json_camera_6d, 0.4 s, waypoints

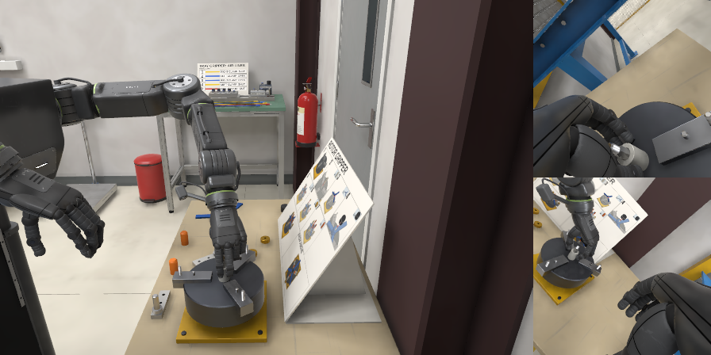R -271 92 493, 1 93 38, 98 -8 16, 55, tips 12 5 105, 18 73 105, 3 73 105, -10 73 102, -23 75 91. L -86 176 714, 1 93 37, -26 -36 90, 23, tips 12 -19 105, 19 -55 105, 4 -56 105, -9 -35 48, -18 -35 43. Base. Camera 542, -1 -93 -38
{"right": {"position": [-0.271, 0.092, 0.493], "rotation": [-0.174, -0.369, 0.913, 0.985, -0.075, 0.157], "gripper": 0.055, "thumb": [0.012, 0.005, 0.105], "index": [0.018, 0.073, 0.105], "middle": [0.003, 0.073, 0.105], "ring": [-0.010, 0.073, 0.102], "little": [-0.023, 0.075, 0.091]}, "left": {"position": [-0.086, 0.176, 0.714], "rotation": [-0.967, 0.106, -0.233, -0.255, -0.359, 0.898], "gripper": 0.023, "thumb": [0.012, -0.019, 0.105], "index": [0.019, -0.055, 0.105], "middle": [0.004, -0.056, 0.105], "ring": [-0.009, -0.035, 0.048], "little": [-0.018, -0.035, 0.043]}, "base": [0.000, 0.000, 0.000]}

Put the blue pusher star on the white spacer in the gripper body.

{"right": {"position": [-0.272, 0.091, 0.494], "rotation": [-0.166, -0.370, 0.914, 0.986, -0.072, 0.150], "gripper": 0.055, "thumb": [0.013, 0.006, 0.105], "index": [0.018, 0.072, 0.106], "middle": [0.003, 0.073, 0.105], "ring": [-0.010, 0.073, 0.102], "little": [-0.023, 0.075, 0.092]}, "left": {"position": [-0.089, 0.113, 0.723], "rotation": [-0.967, 0.107, -0.231, -0.255, -0.365, 0.896], "gripper": 0.059, "thumb": [0.013, -0.004, 0.105], "index": [0.020, -0.075, 0.106], "middle": [0.005, -0.075, 0.105], "ring": [-0.009, -0.034, 0.053], "little": [-0.018, -0.033, 0.049]}, "base": [0.000, 0.000, -0.001]}
